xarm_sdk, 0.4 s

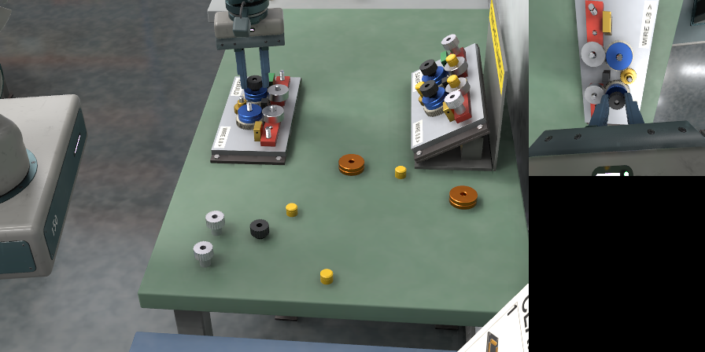R 457 267 58, 1 0 -100, -100 1 -1, 25. Base. Camera 502 -984 790, -3 80 -60, 100 -2 -7
arm.set_servo_cartesian([457.1, 267.1, 58.4, -179.5, 0.2, -90.6])
arm.set_gripper_position(193)
base.move(0.0, 0.0, 0.0)

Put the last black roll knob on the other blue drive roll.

arm.set_servo_cartesian([457.5, 266.5, 65.0, -179.5, 0.2, -90.7])
arm.set_gripper_position(309)
base.move(-0.1, 0.0, 0.0)
